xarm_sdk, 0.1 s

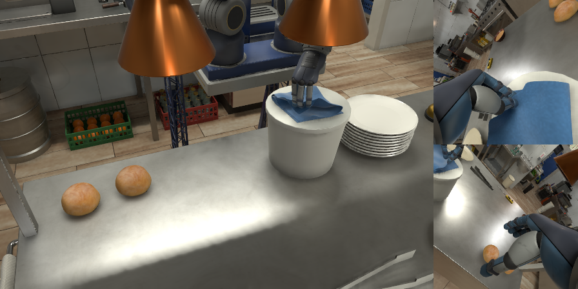R 500 -413 317, 0 7 -100, 100 -1 0, 75, tips 13 -5 104, 18 82 106, 3 84 105, -10 84 103. L 692 -121 204, 1 -1 -100, -70 71 -1, 0, tips 13 -32 105, 18 -43 106, 4 -42 105, -11 -39 102. Camera 1358 -541 677, -75 24 -61, 32 95 -3
right.set_servo_cartesian([499.7, -413.0, 317.1, 179.8, -4.1, 89.5])
right.set_gripper_position(795)
right.move_thumb(12.7, -5.1, 104.5)
right.move_index(17.6, 82.1, 105.7)
right.move_middle(3.3, 83.7, 105.4)
right.move_ring(-10.5, 83.7, 102.5)
left.set_servo_cartesian([692.2, -120.9, 203.7, -179.4, -0.1, -135.5])
left.set_gripper_position(0)
left.move_thumb(12.8, -32.2, 104.6)
left.move_index(18.4, -43.5, 105.9)
left.move_middle(3.9, -42.1, 105.2)
left.move_ring(-10.9, -39.0, 102.2)

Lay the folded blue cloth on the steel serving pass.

right.set_servo_cartesian([503.8, -423.9, 299.4, 179.7, -13.3, 89.1])
right.set_gripper_position(606)
right.move_thumb(12.6, 5.1, 104.7)
right.move_index(17.7, 73.3, 105.1)
right.move_middle(3.3, 74.6, 105.4)
right.move_ring(-10.5, 75.6, 102.4)
left.set_servo_cartesian([681.2, -128.3, 241.6, -179.8, 0.2, -138.8])
left.move_thumb(19.5, -72.8, 78.0)
left.move_index(14.3, -16.8, 90.8)
left.move_middle(4.3, -30.5, 98.3)
left.move_ring(-10.5, -38.6, 102.6)
